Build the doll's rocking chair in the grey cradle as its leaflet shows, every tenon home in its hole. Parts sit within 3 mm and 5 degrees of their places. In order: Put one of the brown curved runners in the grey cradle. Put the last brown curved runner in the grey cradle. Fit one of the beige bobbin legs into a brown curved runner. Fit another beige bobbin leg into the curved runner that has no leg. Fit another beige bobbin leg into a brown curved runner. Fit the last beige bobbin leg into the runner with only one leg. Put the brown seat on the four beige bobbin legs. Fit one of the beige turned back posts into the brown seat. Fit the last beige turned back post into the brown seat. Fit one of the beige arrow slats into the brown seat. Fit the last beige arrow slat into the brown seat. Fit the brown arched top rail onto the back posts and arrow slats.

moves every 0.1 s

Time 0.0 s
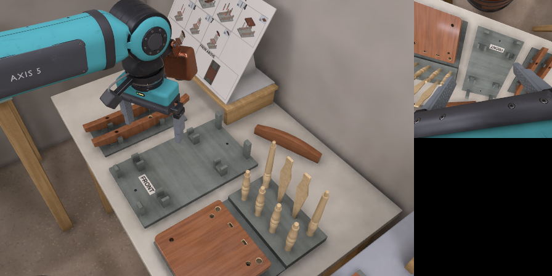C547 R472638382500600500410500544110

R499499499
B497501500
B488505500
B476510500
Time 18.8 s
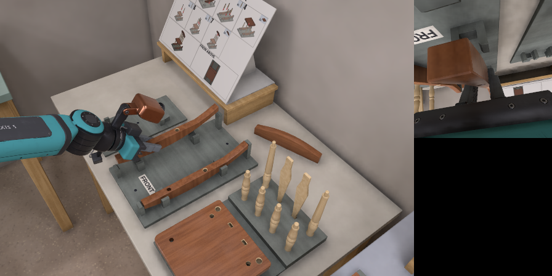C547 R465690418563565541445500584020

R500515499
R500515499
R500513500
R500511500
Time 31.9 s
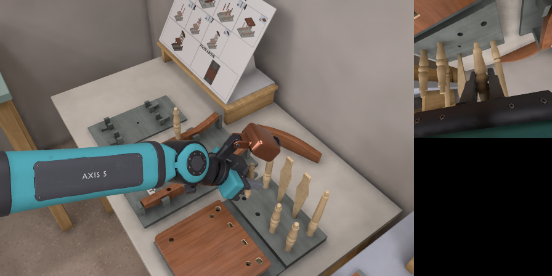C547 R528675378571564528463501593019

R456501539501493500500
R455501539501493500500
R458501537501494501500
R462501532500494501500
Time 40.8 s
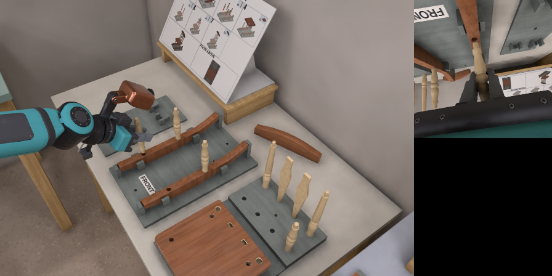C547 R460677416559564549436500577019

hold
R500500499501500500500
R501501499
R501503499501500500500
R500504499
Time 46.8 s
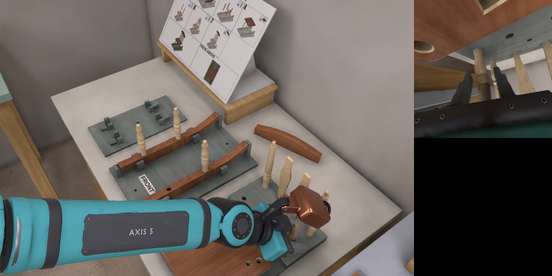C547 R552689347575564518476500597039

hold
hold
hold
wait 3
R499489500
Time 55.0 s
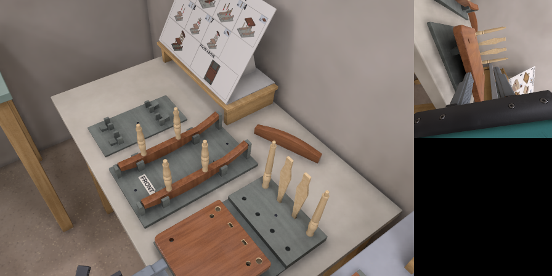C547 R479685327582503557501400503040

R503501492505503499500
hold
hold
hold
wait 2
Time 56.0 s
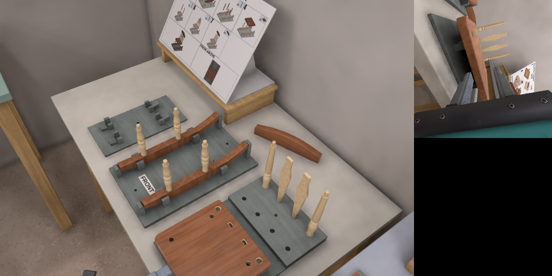C547 R481690327584500555500400500040

R519508513
R520502513
R518498512
R513498509
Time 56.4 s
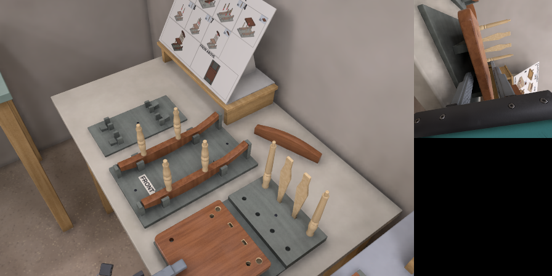C547 R489692332584500554500400500040

R507498506
R502498502
hold
hold
R499499500500500500460
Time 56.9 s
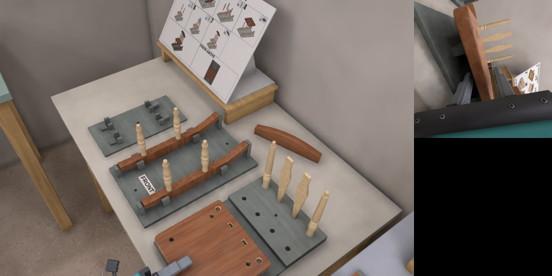C547 R491692333584500554500400500040

hold
hold
hold
hold
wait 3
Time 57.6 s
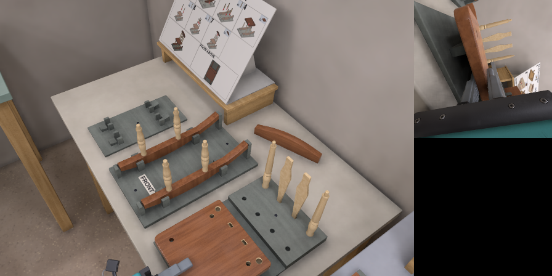C547 R491692333584500554500400500016

R499487500
R499474500
R499455501
R499443502
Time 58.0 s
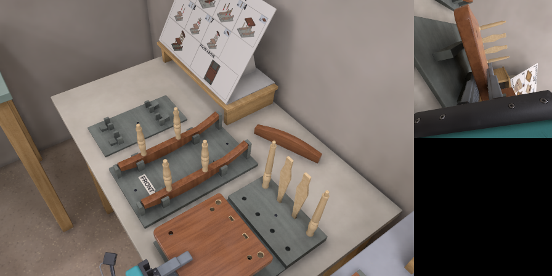C547 R491682334584501554501400500016

R498436505
R496436510
R492443522
R487452534
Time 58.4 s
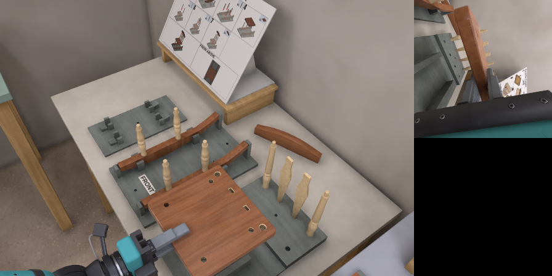C547 R489661339584501554501400500016

R482467547
R479479554
R477491558
R477495559
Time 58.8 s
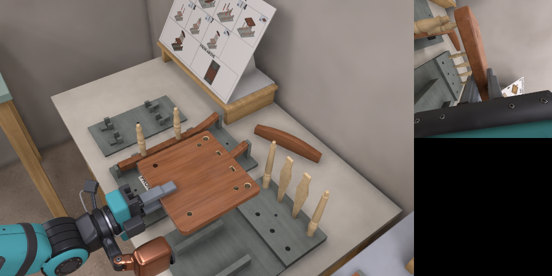C547 R482654359584501554501400500016

R476496559
R476496558500499498500
R476496559
R477497558
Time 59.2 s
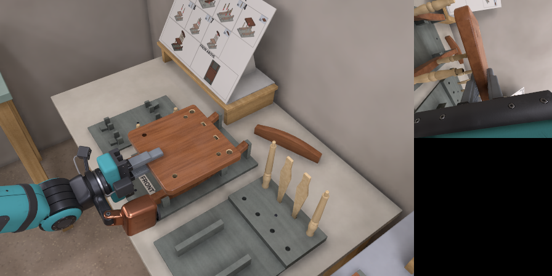C547 R474654381584501554501400501016

R478500555
R480505548
R486511533
R492515517
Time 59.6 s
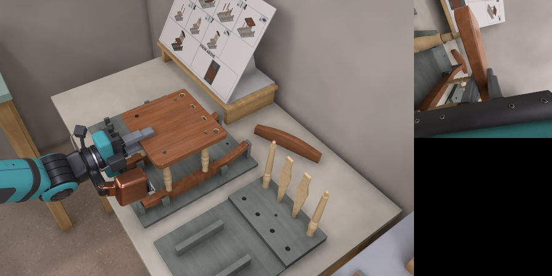C547 R468657398584501554500400501016

R497510504
R499504500
hold
hold
hold
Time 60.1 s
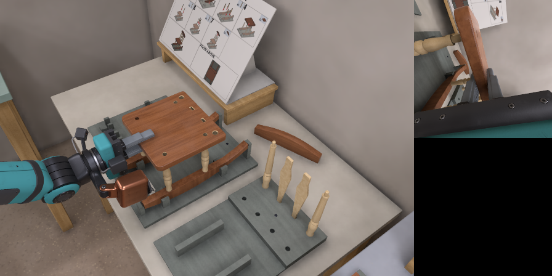C547 R468660398584501554500400501016

hold
R499500499501500499500
R498502500502500499500
R498504500
R499504500
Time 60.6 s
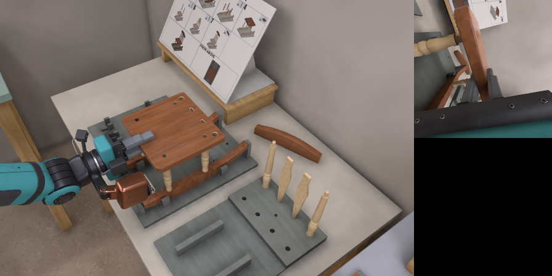C547 R467661398584500554500400499016

R499503499
R499503499
R499504499
R499504499
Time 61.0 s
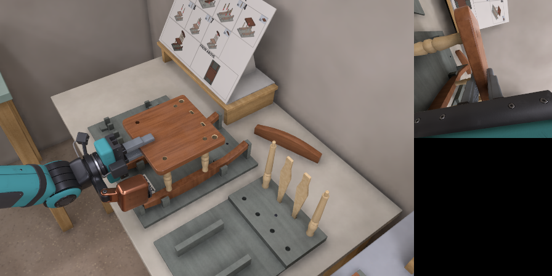C547 R467664398584500554500400499016

R499504500
R499503500
R499502500
hold
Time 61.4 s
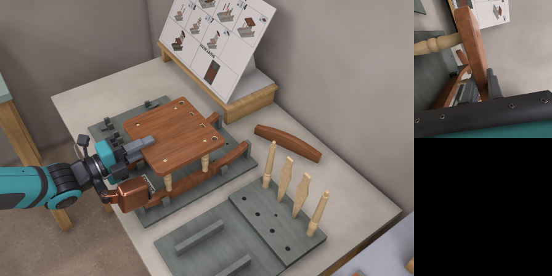C547 R467665398584499554500400499016

hold
R500500500500499500518
R500499499
R499498499
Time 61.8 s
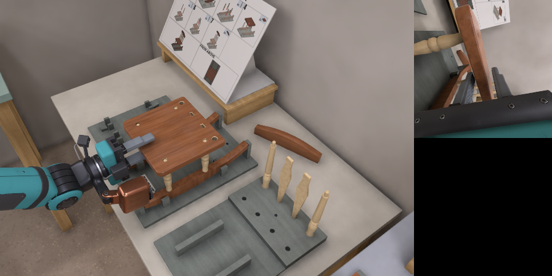C547 R468665398583500555500400500034

hold
hold
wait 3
R490499493
R479500486
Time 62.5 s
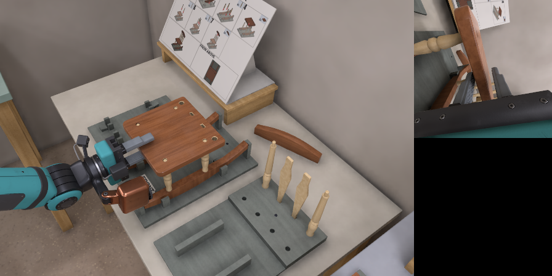C547 R467665398583499555500400500034

R469499478499500500500
R468498473496500499500
R484496469490500497500
R504492466484500496500
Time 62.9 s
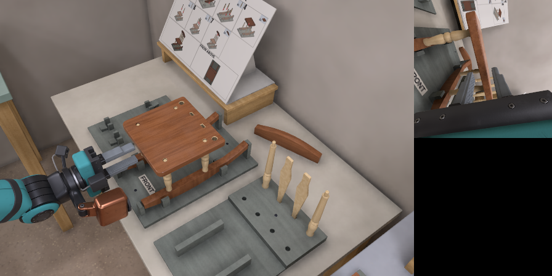C547 R457665388583501555498400505034

R522489465480500495500
R529488465479500495500
R533489467478500495500
R534491471478500495500
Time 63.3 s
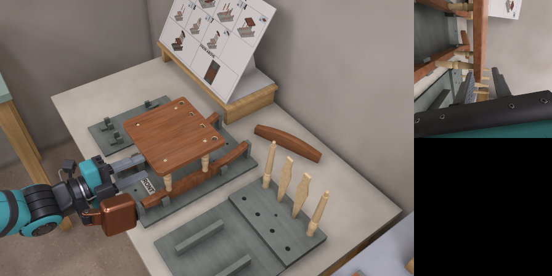C547 R466661376584510554492405531034

R534493477479499496500
R534496482479499496500
R535498487479498496500
R535501491478497497500
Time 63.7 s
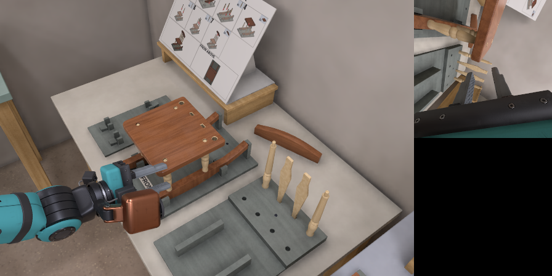C547 R479660369583521551486418555034

R535502496479495497500
R535504500479494497500
R536507503479494498500
R536508507479494498500
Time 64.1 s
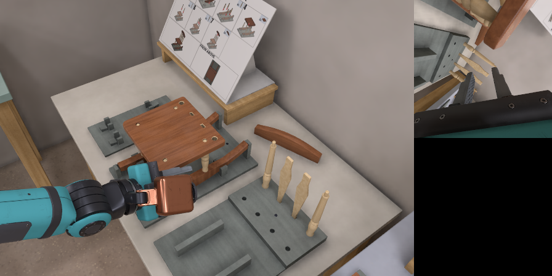C547 R493662368580532550479437574034

R536510510480493498500
R536511513480492498500
R536512515480491498500
R536512516481490498500
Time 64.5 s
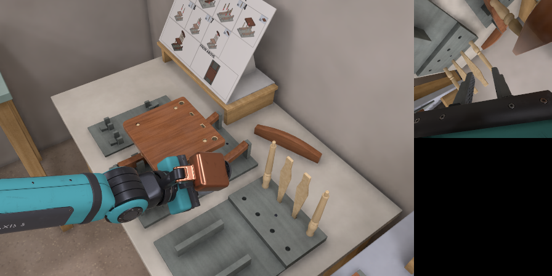C547 R507666373576544548470459586034

R536512516481490498500
R536511516481489498500
R536511517482489497500
R536511517482489497500
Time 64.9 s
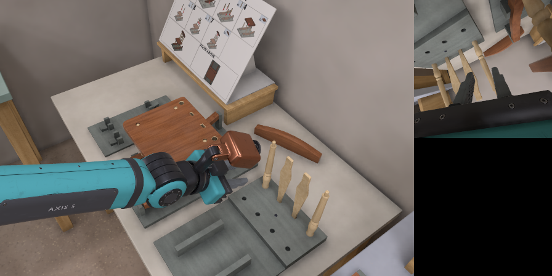C547 R521672379571554546457482588034

R535511518484490498500
R534510518486491498500
R533508519491494498500
R532507520
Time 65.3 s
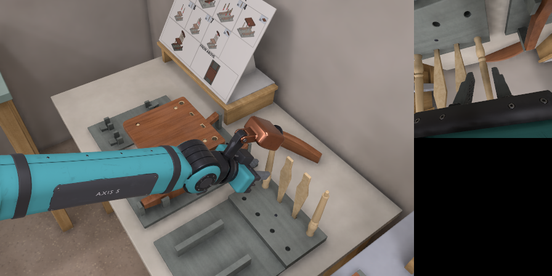C547 R534676386567561543446499584034

R527505518
R520503515
R511500508
hold
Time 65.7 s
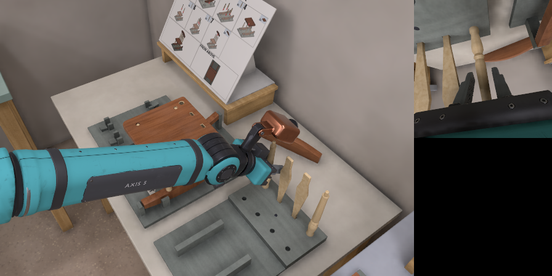C547 R543678392567561543446500584034

R500497500
hold
R499498500
R499499500500499500466
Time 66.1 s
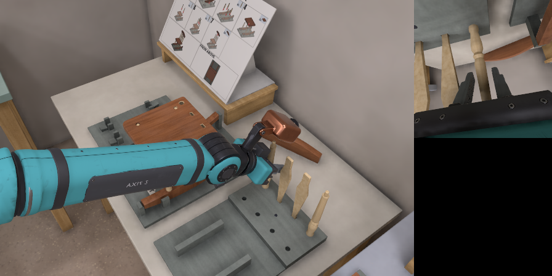C547 R543678392567560543446500584034

hold
R499498500500500500500
hold
R498498500
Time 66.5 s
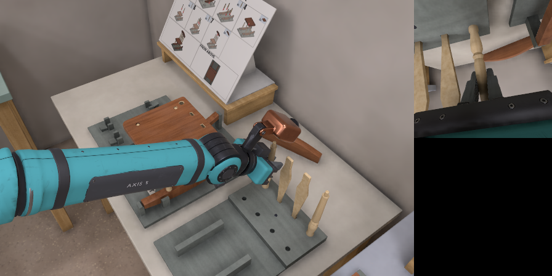C547 R543678393567560544446500584016

hold
hold
hold
hold
R499486500
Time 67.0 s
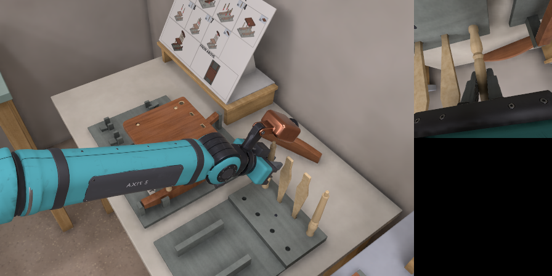C547 R543678393567560543446500584016

R499473500
R499455500
R498445500
R497438501
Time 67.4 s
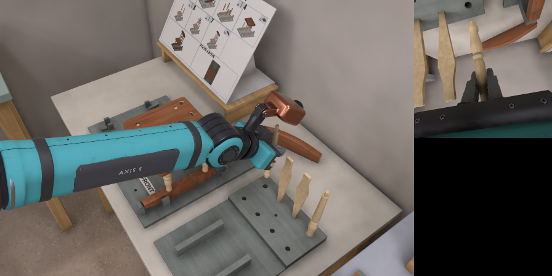C547 R543662393567561544446500584016

R494436503500499500500
R485438510
R475445518500498500500
R463459527500496499500
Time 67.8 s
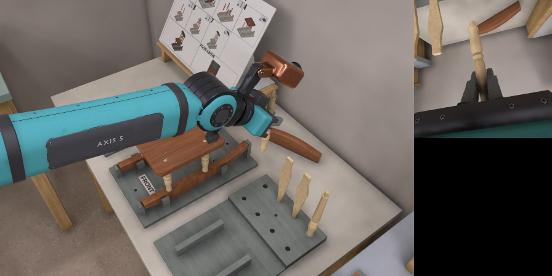C547 R537641398566561545444500583016

R456472533501495499500
R450486537501495500500
R448493538500495500500
R447498539500495500500
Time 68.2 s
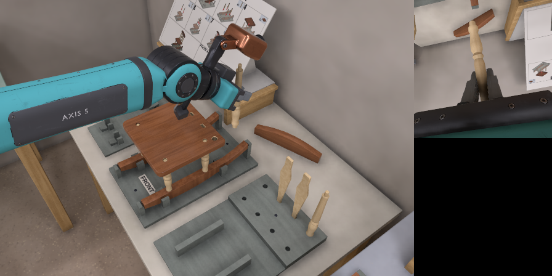C547 R519636411563560549439500579016

R447500539500494500500
R447500539500494500500
R447500538500495500500
R450500537500495500500
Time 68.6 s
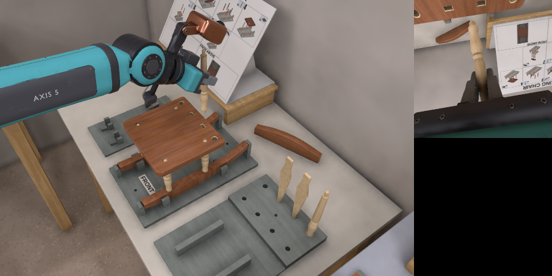C547 R500637426560560553434500575016

R454499534500495500500
R463499526500496501500
R473499518
R486499510501498500500
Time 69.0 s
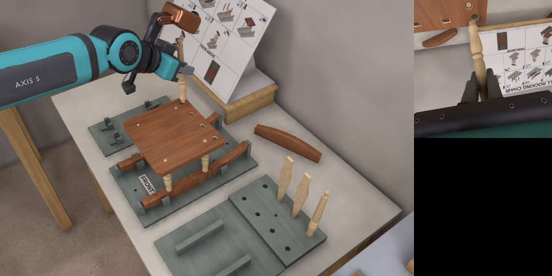C547 R488637435558561555431500572016

hold
R498499500
R499498499500500500500
hold
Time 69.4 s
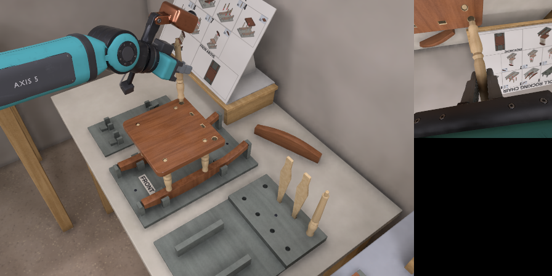C547 R487637436557560556430500572016

hold
hold
R499500499
R499502499499501500500
R499504499
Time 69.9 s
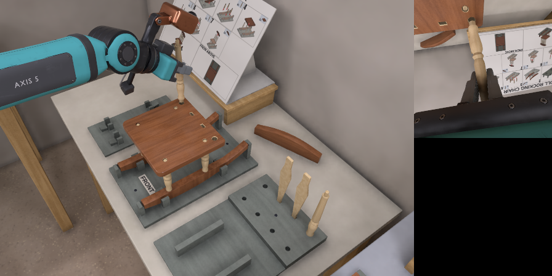C547 R487638436557561555431500572016

R499504500
R499504499
R499504499
R499504499
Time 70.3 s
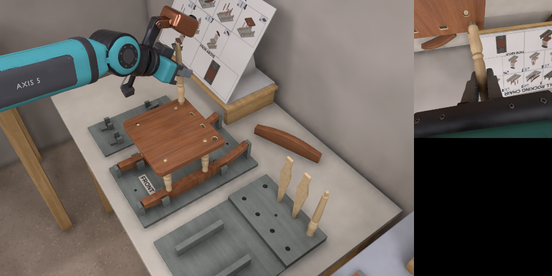C547 R487640436558561555431500572016

R499504499
R499504499
R499504499
hold
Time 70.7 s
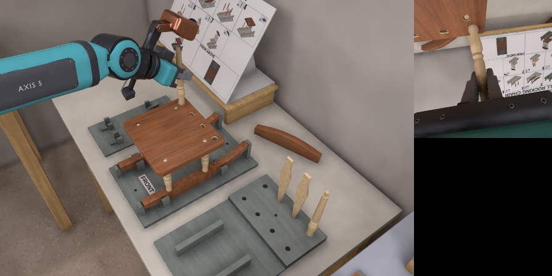C547 R487642436558561555431500572016

hold
R499499500500500500518
R499498500
hold
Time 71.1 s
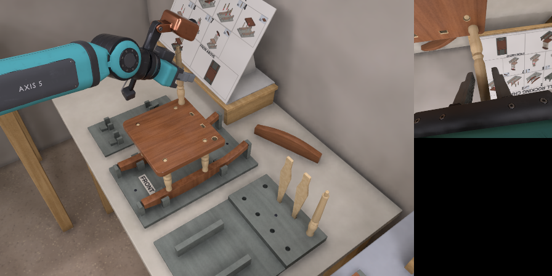C547 R487642436558561555431500572034

hold
hold
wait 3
R490497491
R482497481
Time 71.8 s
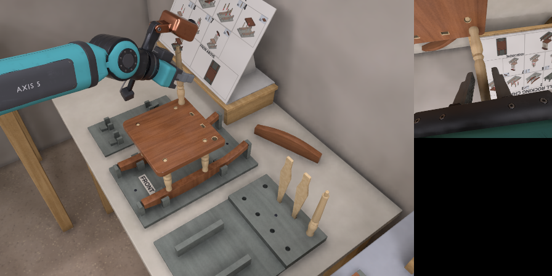C547 R486642434557561555431500572034

R476497467
R481500458500501500500
R502507454500503500500
R525514455500504500500
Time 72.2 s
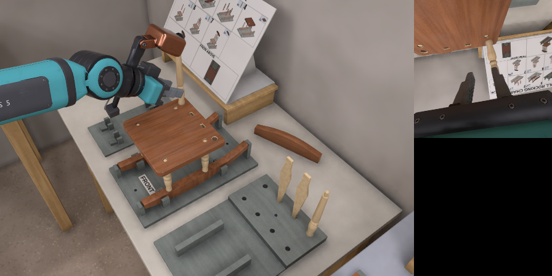C547 R482643419559560554432500574034

R541519456499505500500
R545520456499505501500
R545518455500505500500
R545518455500505500500
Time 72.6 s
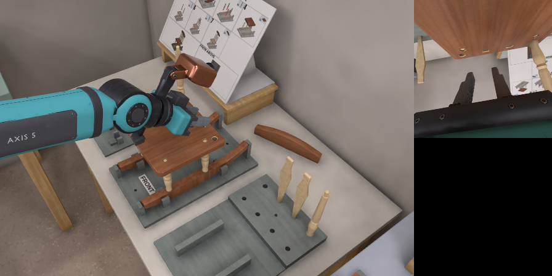C547 R499651403562561550437500578034

R545518455500505500500
R545519456500506500500
R545519456500506499500
R544518456500506499500
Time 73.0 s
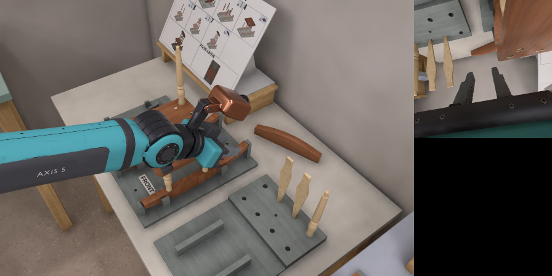C547 R516659387565560546442500582034

R544518455500505500500
R545519455500505500500
R545518455499505499500
R545518455499505499500
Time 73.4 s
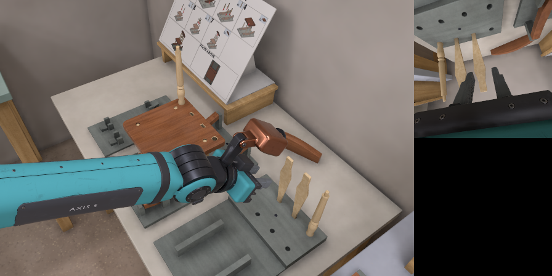C547 R533666370568561542448500585034

R544518455500505500500
R545518456500506500500
R545518463500505500500
R545516473500504499500
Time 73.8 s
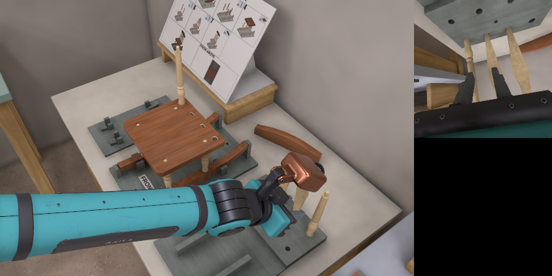C547 R550673355570561538453499588034

R542513490
R538510504
R530506512
R523503511
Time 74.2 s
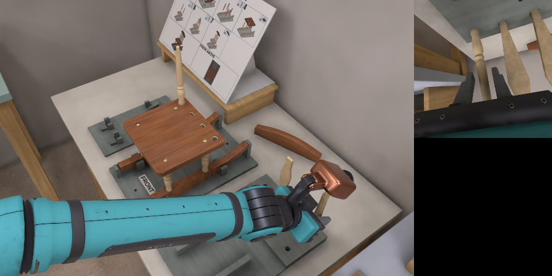C547 R564678356570561537454500589034

R512500507
hold
R500498500
hold
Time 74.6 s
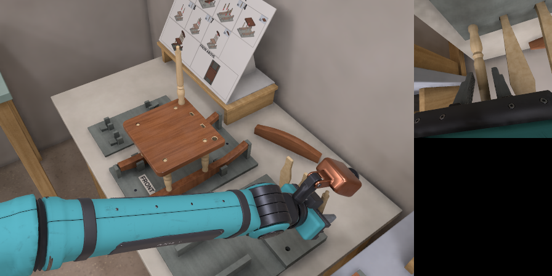C547 R566678358571560537454500589034

R499498499500501500500
R499498500
hold
hold
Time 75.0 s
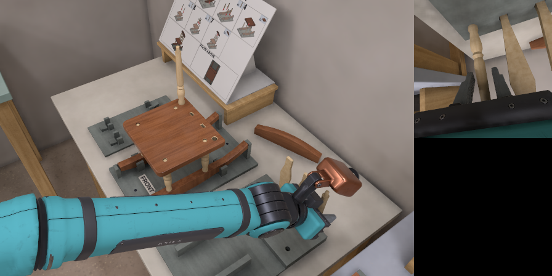C547 R566678358571561536455500589034

R499498499500500500466
hold
hold
hold
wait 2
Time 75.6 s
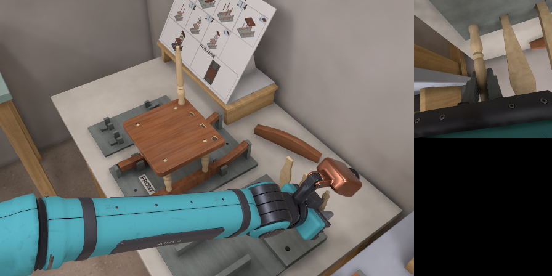C547 R566678358571561536455500589015

R499487500
R498474500
R495460500
R491453500500499500500
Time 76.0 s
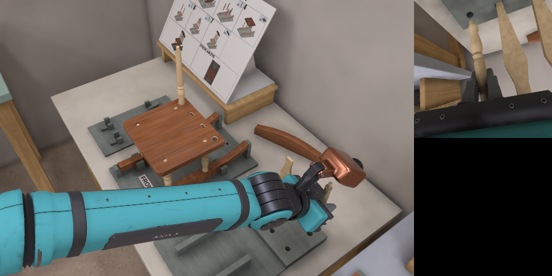C547 R565669358571561536455500589015

R482450501
R473448502500498499500
R464449504500498499500
R459452507500497500500
